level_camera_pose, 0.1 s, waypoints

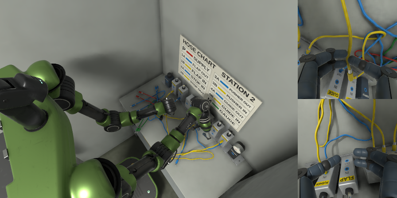R 217 1124 437, 0 100 0, -39 0 92, 23, tips 0 -21 130, 12 19 130, -12 19 131. L 20 1180 615, 27 94 21, -90 16 41, 0, tips 0 10 129, 12 -8 131, -12 -7 131. Base. Camera 1277, -8 85 52, 100 10 0
R554781359500600500461500592023t500500500i500500500m500500500 L505795404527594521410516541000t500500500i500500500m500500500 B500500500

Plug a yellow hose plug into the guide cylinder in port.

Ri500499500 L505795408517597515415507552000t500492496i500506497m500506497
